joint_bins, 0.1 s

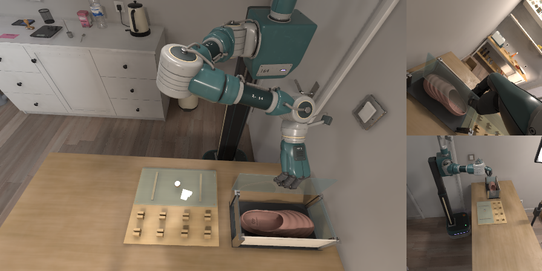R joints 103 39 -110 122 51 -76 92, 516 -58 278, 5 -6 -100, 100 0 5, 0, tips 16 41 124, 22 54 127, 5 52 125, -12 50 122, -27 49 109. Torso joints 797. Base. Camera 738 -377 802, -62 13 -77, 14 99 5

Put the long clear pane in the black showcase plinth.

126 123 129 127 128 125 131 0 128 128 128 128 128 128 128 128 128 128 128 128 128 128 128 128 128 128 128
